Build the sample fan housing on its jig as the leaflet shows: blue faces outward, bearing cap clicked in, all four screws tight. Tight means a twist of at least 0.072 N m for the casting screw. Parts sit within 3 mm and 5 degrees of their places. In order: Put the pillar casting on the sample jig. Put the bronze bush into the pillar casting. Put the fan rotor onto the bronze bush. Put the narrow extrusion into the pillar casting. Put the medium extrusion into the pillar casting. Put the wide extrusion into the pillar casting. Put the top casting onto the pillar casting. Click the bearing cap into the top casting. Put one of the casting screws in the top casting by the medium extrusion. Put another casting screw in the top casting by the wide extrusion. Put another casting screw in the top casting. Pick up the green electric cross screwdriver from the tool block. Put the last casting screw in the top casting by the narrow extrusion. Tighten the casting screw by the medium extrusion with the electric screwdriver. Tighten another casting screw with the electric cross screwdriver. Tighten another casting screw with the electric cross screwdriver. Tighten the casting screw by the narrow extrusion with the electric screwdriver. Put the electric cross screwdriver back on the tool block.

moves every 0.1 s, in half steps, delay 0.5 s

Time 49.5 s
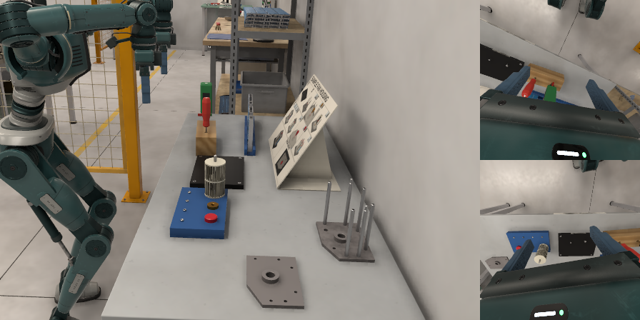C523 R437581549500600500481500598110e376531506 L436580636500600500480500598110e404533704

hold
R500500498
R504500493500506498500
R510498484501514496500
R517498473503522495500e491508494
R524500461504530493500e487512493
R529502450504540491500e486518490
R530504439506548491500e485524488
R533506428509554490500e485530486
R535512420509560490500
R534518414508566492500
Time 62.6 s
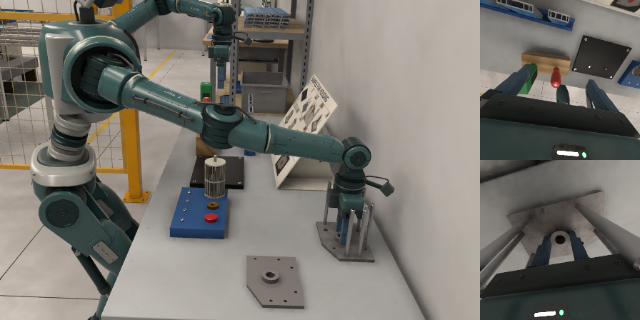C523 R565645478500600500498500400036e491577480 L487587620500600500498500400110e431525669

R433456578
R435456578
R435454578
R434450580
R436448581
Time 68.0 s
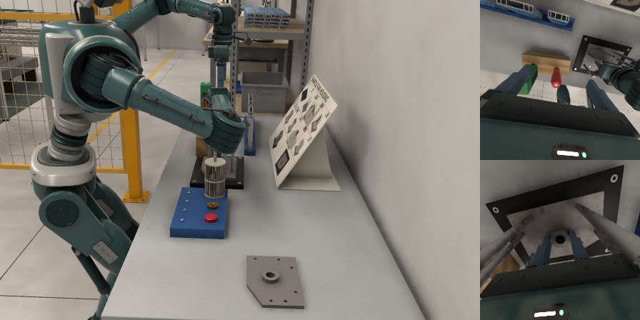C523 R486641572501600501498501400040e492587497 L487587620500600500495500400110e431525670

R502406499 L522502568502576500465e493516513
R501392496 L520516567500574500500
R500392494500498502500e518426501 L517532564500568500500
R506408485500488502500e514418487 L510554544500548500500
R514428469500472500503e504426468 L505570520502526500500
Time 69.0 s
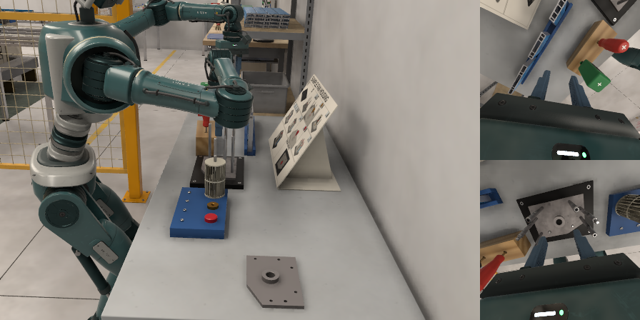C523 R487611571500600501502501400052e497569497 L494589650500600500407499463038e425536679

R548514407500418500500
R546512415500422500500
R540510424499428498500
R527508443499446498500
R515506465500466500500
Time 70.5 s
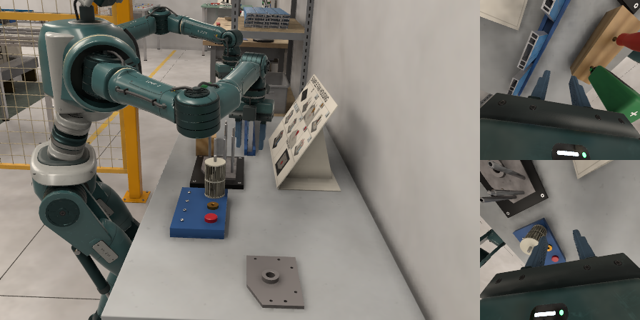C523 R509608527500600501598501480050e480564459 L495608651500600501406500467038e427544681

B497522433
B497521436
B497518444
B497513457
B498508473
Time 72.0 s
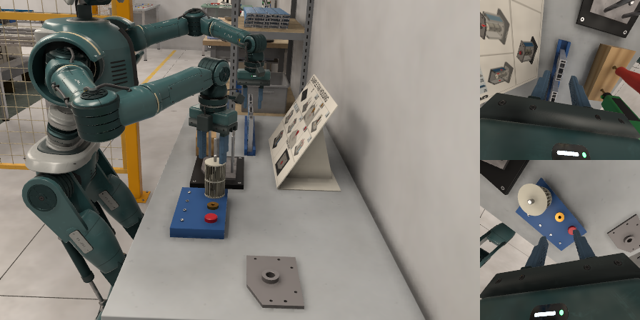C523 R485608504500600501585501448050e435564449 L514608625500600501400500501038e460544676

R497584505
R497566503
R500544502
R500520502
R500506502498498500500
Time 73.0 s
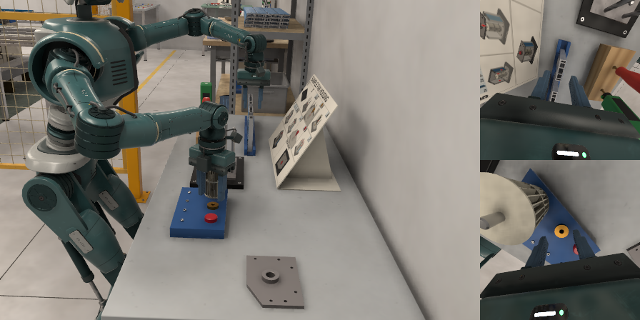C523 R485634505500600500586500448050e434573450 L514608625500600501400500501038e460544677

R502530499
R499518498
R500506500
hold
R500500500500500498460
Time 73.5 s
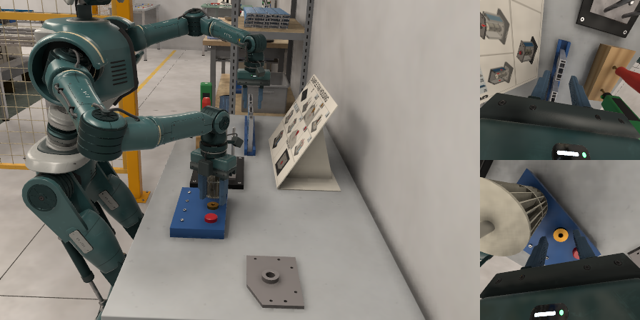C523 R486638505500600500586500449050e435574451 L514608625500600501400500501038e460544677

R500500500500500500460
R500500500500502500460
R500500500
hold
hold
R500500500500500500460
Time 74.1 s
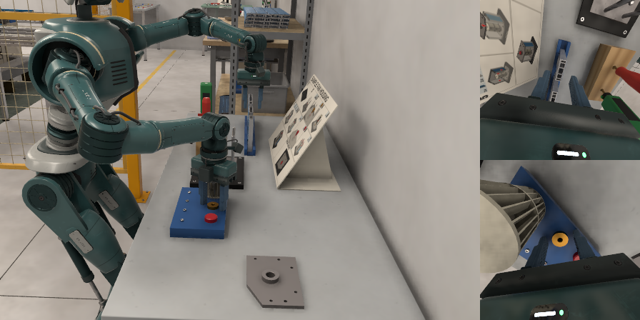C523 R486641505501600500586500449050e435576451 L514608625500600501400500501038e460544676

hold
hold
hold
hold
hold
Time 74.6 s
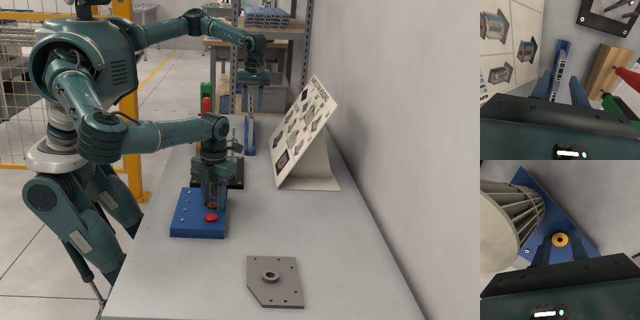C523 R486641505500600500585500448030e435576451 L514608625500600501400500501038e460544676

R500486500
R500470500
R500444500
R498424500
R500408500e503464495
R501402504
R503408513500504502500
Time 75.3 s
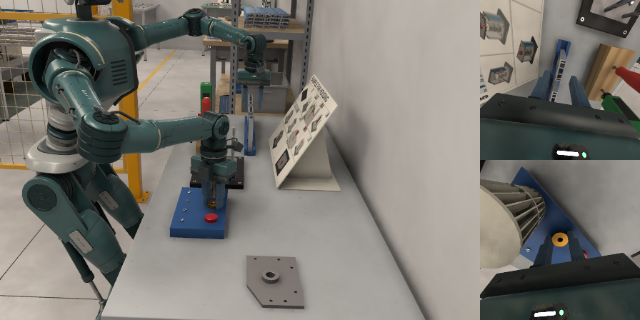C523 R486639505500600500585500448029e435575451 L514608625500600501400500501038e460544676

R502422525501510502500
R499442553500524500500
R498460580500538500500
R498478598500544500500
R500486605500546500500
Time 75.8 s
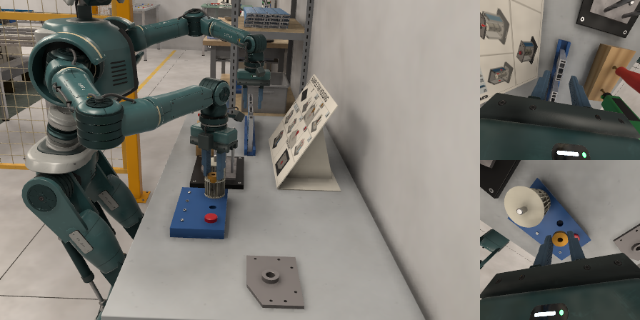C523 R486617506501600500585500448029e435568450 L514608625500600501400500501038e460544676

R499490609500548500500
R497490611502550500500e567492579
R497492611502550500500e560476581
R499494609500548500500e555468584
R502500608500548500500e548478587
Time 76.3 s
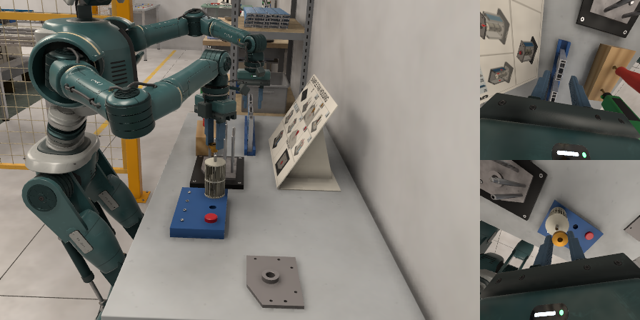C523 R486605524500600500567500425029e447565458 L514608625500600501400500501038e460544676

R502508604502548500500
R502520591502542499500
R500540574500534498500
R501564544500520500500
R502582517
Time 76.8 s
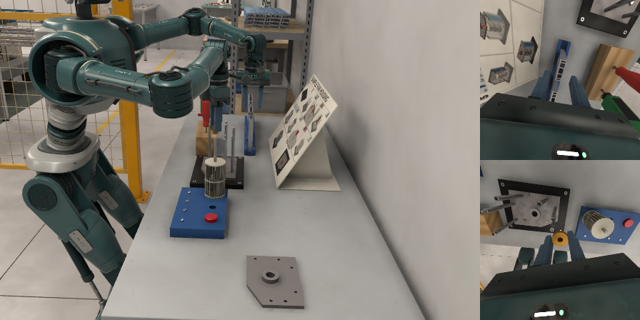C523 R485604556500600500523500403029e467560485 L514608625500600501400500501038e460544676

R503596503
R504596501
R503574503
R501548502
R500524502
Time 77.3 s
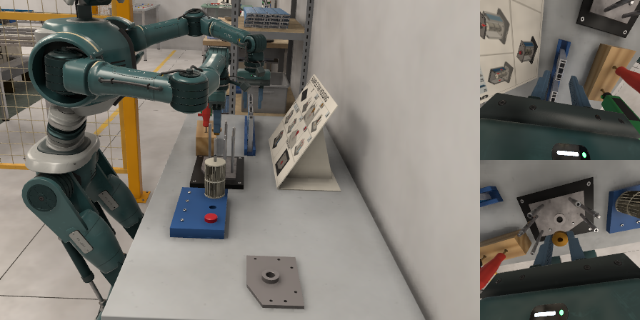C523 R485614573500600500498500400029e472564499 L514608625500600501400500501038e460544676

hold
hold
hold
R499500498
R500504494
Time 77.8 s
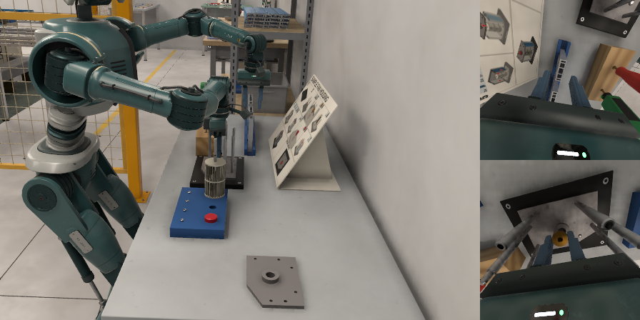C523 R486633573500600500499500400029e470574500 L514608625500600501400500501038e460544676

R500506494
R500508494
R499510496
R500512498
R500512500
R500512500
R499516498
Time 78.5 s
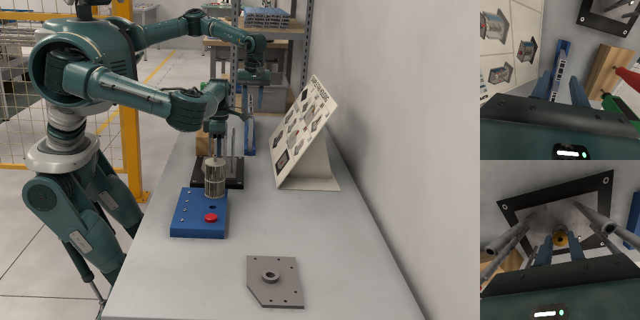C523 R486635572500600500499500400029e470575499 L514608625500600501400500501038e460544677

R499514498500502500500
R499510498
hold
R499504498
hold
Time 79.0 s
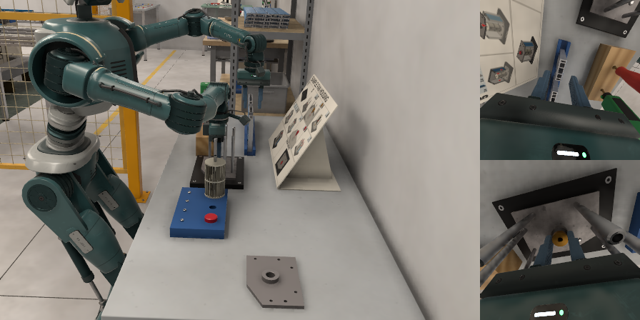C523 R486637572500600501499501400029e470577499 L514608625500600501400500501038e460544677

hold
R500500500500500500500
hold
hold
hold
R500500500500500500515
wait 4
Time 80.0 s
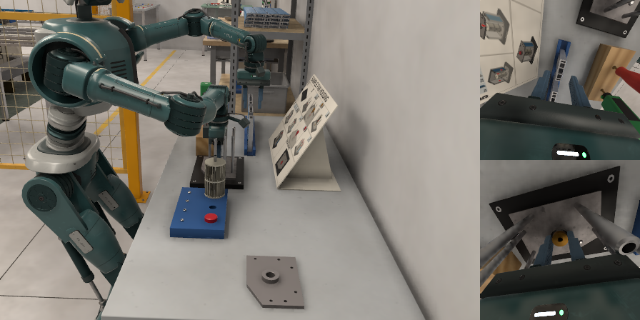C523 R486639572501600501498501400029e469578499 L514608625500600501400500501038e460544676

hold
R500494500
R498480500
R498456500
R498424500
R500400500
R500392498
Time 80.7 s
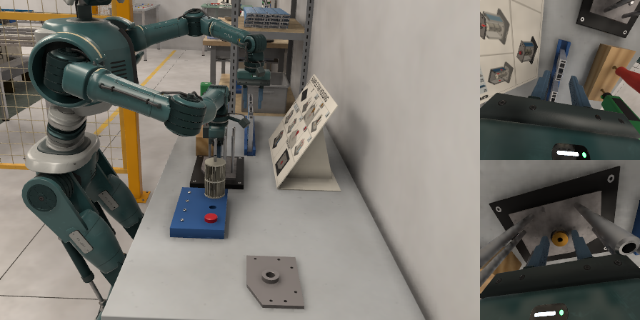C523 R486639572501600501498501400044e469578499 L514608625500600501400500501038e460544676

R502402486498500501532
R502424459
R502448428
R500472401
R500490386
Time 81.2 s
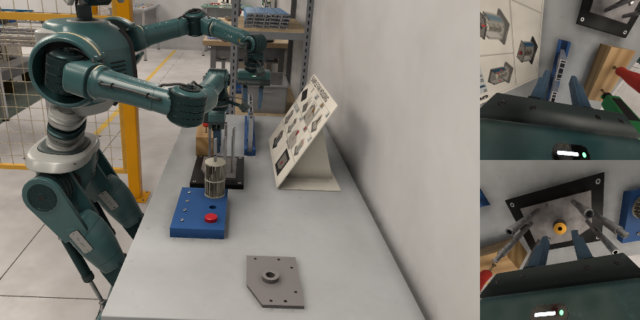C523 R485621572501600501498501400044e471568498 L514608625500600501400500501038e460544676

R503502383
R502508387
R500516393
R499520407
R501518432
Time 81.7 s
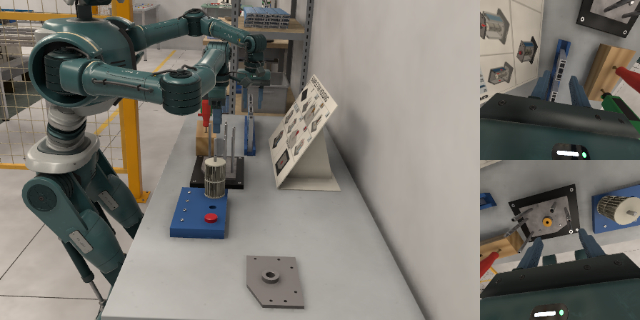C523 R486606558501600500498500400075e467562486 L514608625500600501400500501038e460544677

R500514459498502500500
R501508482
hold
hold
R498518500
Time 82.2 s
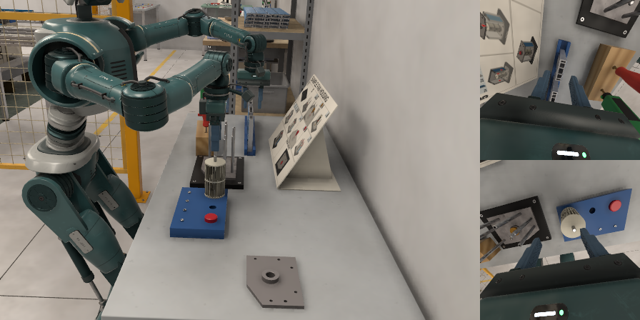C523 R486608529500600501498501400076e452563463 L514608625500600501400500501038e460544677

R498540500
R498562500501498502500
R498570500
R500558500500500500500
R500538500
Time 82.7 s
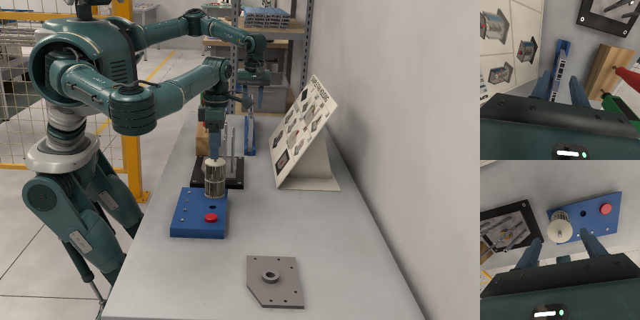C523 R486610524501600500497500400076e448564459 L514608625500600501400500501038e460544677

R500518502
hold
R500500500
R500500500500500500460
R500500500500500500460e500492498
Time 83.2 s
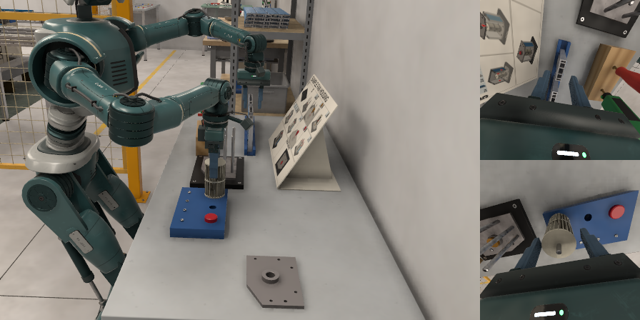C523 R486626523500600500498500400076e447571459 L514608625500600501400500501038e460544676

R500500500500500500460
R500498500500500500460
R500500500500500500460
R500500500500500500490
R500500500500500500490
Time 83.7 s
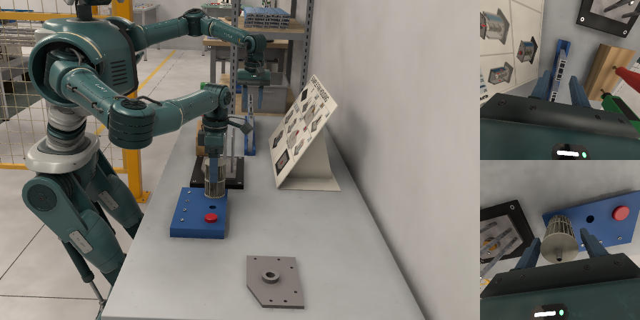C523 R486627524500600500498500400075e447571459 L514608625500600501400500501038e460544676

R500500500500500500490
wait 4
R500484498 L500510500
R498468500 L498520501
R491452504 L498526501
R476446513 L498524500
R448452532
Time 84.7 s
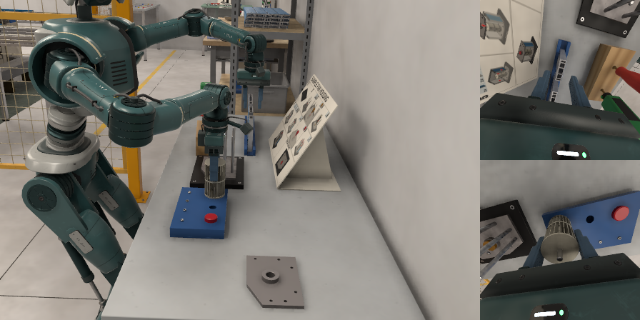C523 R486627523500600500498500400055e447570459 L514608625500600501400500501038e460544676

R427462554 L500504500
R421470569
R427474576
R448474590 L500500500
R474472601
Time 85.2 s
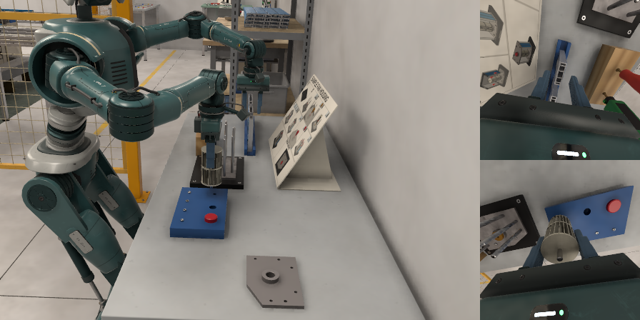C523 R482617525500600500497500400055e447567459 L513613625500600501400500501038e460546677

R509474601e564482597
R542480593e550482587
R569496579e536492577
R582510568
R579528555
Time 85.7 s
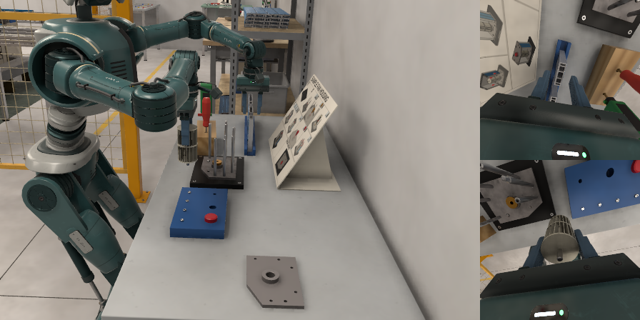C523 R464608548500600500498500400055e461564475 L513613625500600501400500501038e460546677

R566540541
R540546521
R517542506
R504526499
R500510498
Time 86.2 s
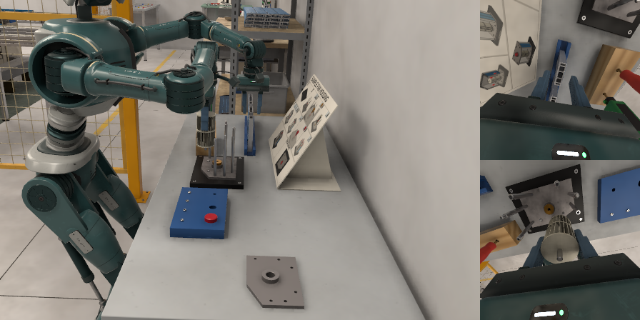C523 R479608568499600500497500400055e470562493 L513613625500600501400500501038e460546677

hold
hold
hold
R498504500
R498506501
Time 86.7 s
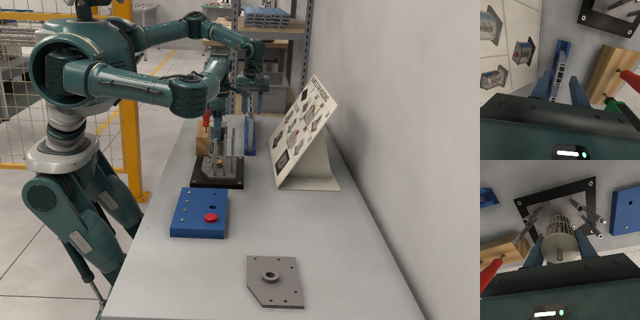C523 R486617572500600500498500400055e471567499 L513613625500600501400500501038e460546677

R498508501
R498508501
R498510500
R500510500
R500510500
R500510500
R500510500
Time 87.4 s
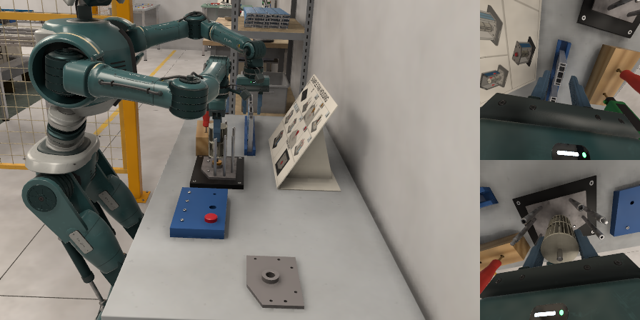C523 R485618572500600500498500400055e471568499 L513613625500600501400500501038e460546677

R502510500
R500512500
R500510500
R500506500
hold
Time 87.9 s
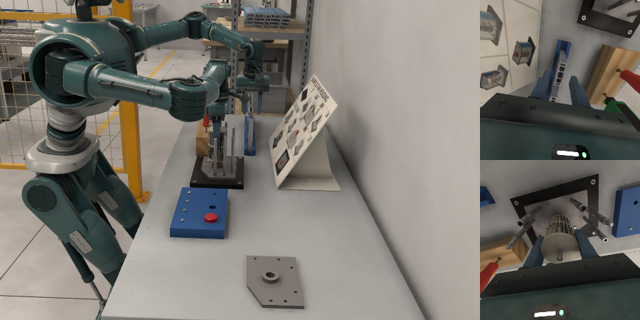C523 R485621572500600500498500400055e471569499 L513613625500600501400500501038e460546677

hold
L500514500
L500530502500502500500
L500544502
L500550502
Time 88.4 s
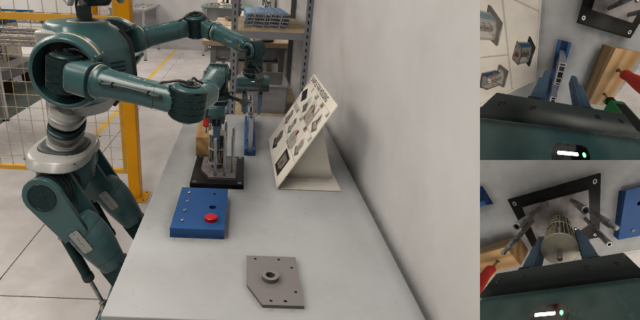C523 R485623572500600500498500400055e471570499 L513613625500600501400500501038e460546677

L501544502
L501532502498500500500
L500516500
hold
hold
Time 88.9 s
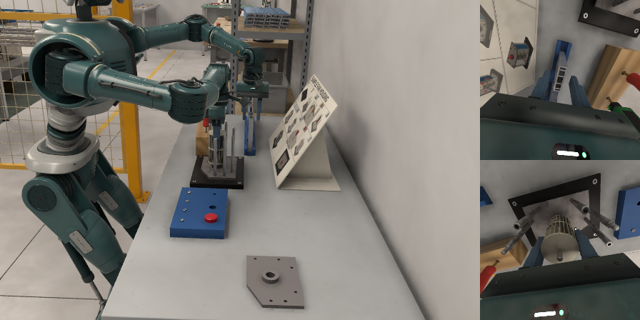C523 R485623572500600500498500400055e471570499 L513620625500600501400500502038e461549677

L500500500500500500462
hold
hold
hold
hold
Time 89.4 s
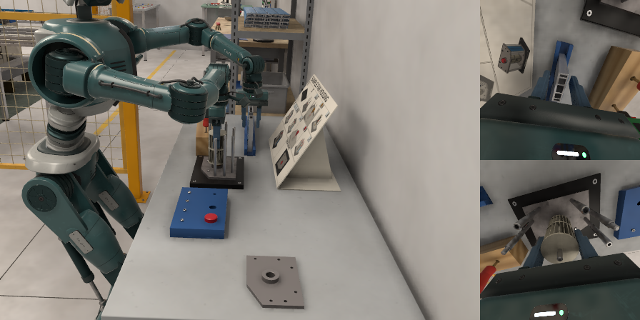C523 R485623572500600500498500400055e471570499 L513626626501600500400501502038e461552677

hold
hold
hold
R500500500
hold
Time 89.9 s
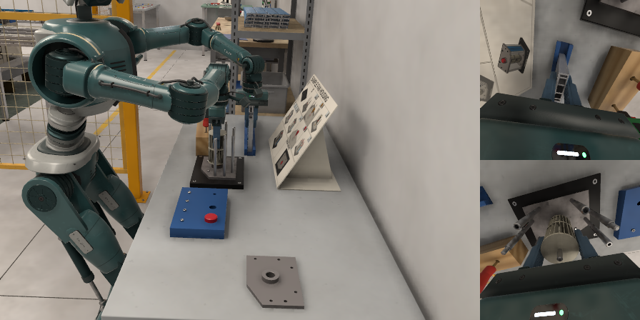C523 R485623572500600500498500400055e471570499 L513626626501600500400501502016e461552677

hold
hold
R500500500500500500515
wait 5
R500494500 L502494500
R500480500 L502480500
R498458500 L501460496500498500500
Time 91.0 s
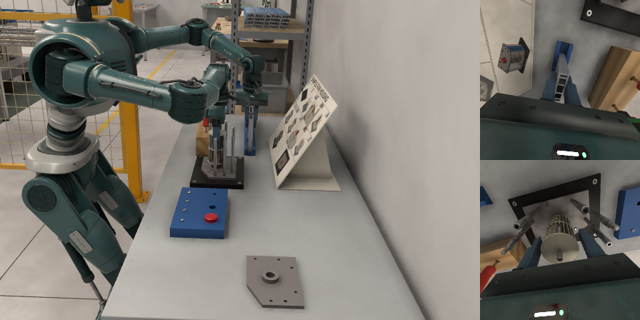C523 R485623572500600500498500400070e471570499 L513626626500600500400500502016e461552677

R497432497 L495440486500492500500
R500420485500500500488 L489428470500482500500
R510432459 L480418449500468500500
R520454431 L473416435501458502500
R525478409 L475414430501456502500
R526494397 L477416430500454500500e510448459
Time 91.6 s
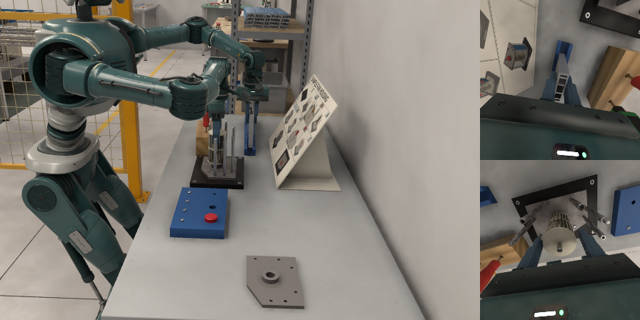C523 R485617572500600500498500400070e471568499 L513620625500600500400500501016e461550677

R527506393 L477416430500454500500e507446454
R528512391 L470422422500450500500e507448448
R528518391 L465440411500442500500e509456438
R527520393 L463456402500436500500e511460431
R525526395 L462466397500434500500e510462422
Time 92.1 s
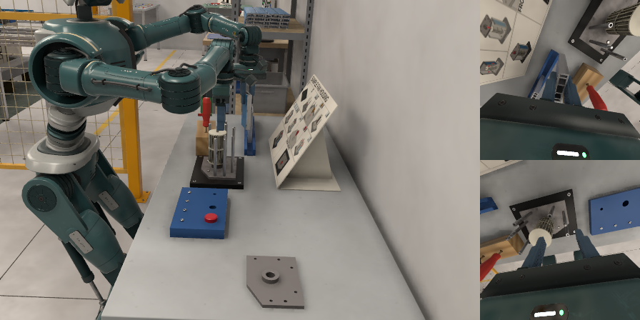C523 R490604553500600500498500400058e466561483 L507596608500600500407500464016e463537669

R525530395 L461470395500434500500e505462417
R526530397 L461478393498432500500e501468414
R528528398 L463492396498434500500e499476413
R530528396 L464512404500438502500e498486417
R529532396 L472526423500448502500
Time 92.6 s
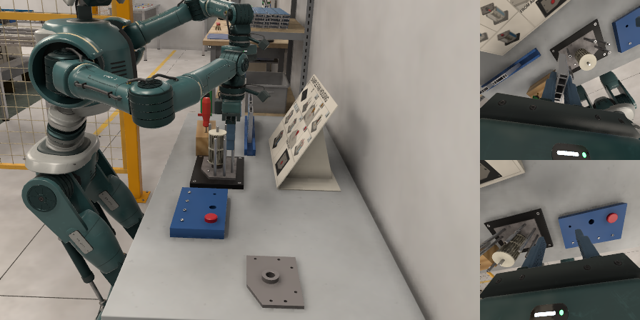C523 R497608527500600500498500400058e456563468 L499582587500600500433500425016e465527656

R526534397 L484534450498466500500
R524534399 L493530478498484500500
R521532400500498498500 L498516493
R522532398
R524530399
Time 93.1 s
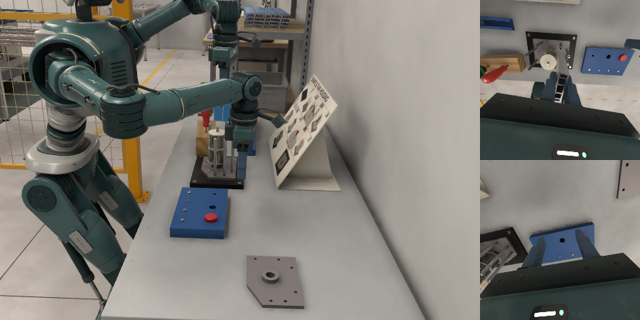C523 R504616500500600500498500400058e445565456 L490580560499600500486500401016e466520633

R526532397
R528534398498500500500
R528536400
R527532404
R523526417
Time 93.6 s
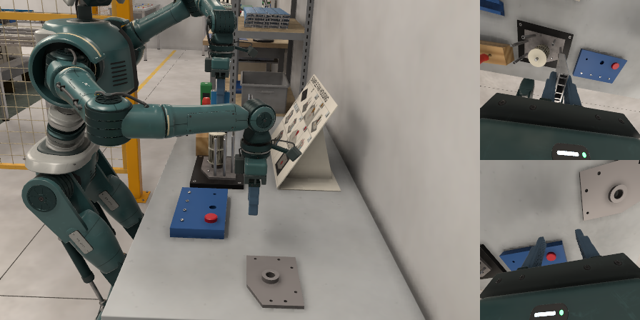C523 R511625472500600501499501400058e439567452 L488585555499600499497499400016e466521627

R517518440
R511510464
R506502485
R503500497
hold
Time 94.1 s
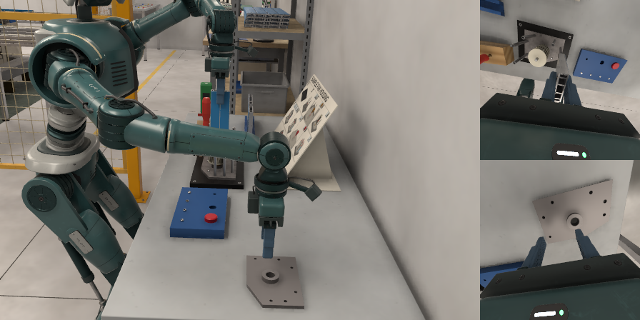C523 R517634445500600501499501400058e443570456 L488585555499600499497499400016e466521627

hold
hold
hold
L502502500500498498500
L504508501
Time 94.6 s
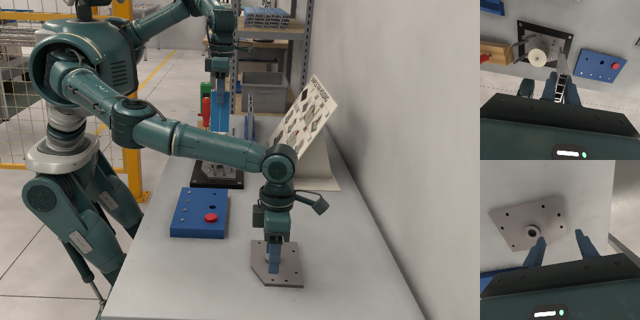C523 R519636438500600500499500400058e448571460 L488585555499600499497499400016e466521627

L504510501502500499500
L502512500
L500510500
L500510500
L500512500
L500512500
